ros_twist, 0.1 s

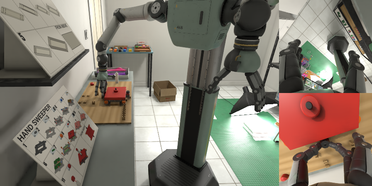R 333 -527 869, 9 6 -99, 83 54 11, 17, tips 0 -19 144, 23 78 145, 0 16 146, -23 83 143. L 455 358 1159, 0 0 -100, 0 -100 0, 126, tips 0 76 145, 23 -74 147, 0 -74 147, -23 -74 147. Base. Camera 1032 502 1400, -66 -63 -41, -69 72 0

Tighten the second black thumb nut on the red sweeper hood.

right_twist: {linear: {x: 0.000, y: 0.000, z: 0.000}, angular: {x: 0.00, y: 0.00, z: 0.00}}
right_gripper: {position: 0.002}
right_thumb: {thumb_x: 0.000, thumb_y: -0.149, thumb_z: 0.080}
right_index: {index_x: 0.000, index_y: 0.012, index_z: -0.012}
right_middle: {middle_x: 0.000, middle_y: 0.220, middle_z: 0.150}
right_ring: {ring_x: 0.000, ring_y: 0.000, ring_z: 0.000}
left_twist: {linear: {x: 0.000, y: 0.000, z: 0.000}, angular: {x: 0.00, y: 0.00, z: 0.00}}
left_gripper: {position: 0.126}
left_thumb: {thumb_x: 0.000, thumb_y: 0.000, thumb_z: 0.000}
left_index: {index_x: 0.000, index_y: 0.000, index_z: 0.000}
left_middle: {middle_x: 0.000, middle_y: 0.000, middle_z: 0.000}
left_ring: {ring_x: 0.000, ring_y: 0.000, ring_z: 0.000}
cmd_vel: {linear: {x: 0.000, y: 0.000}, angular: {z: 0.00}}
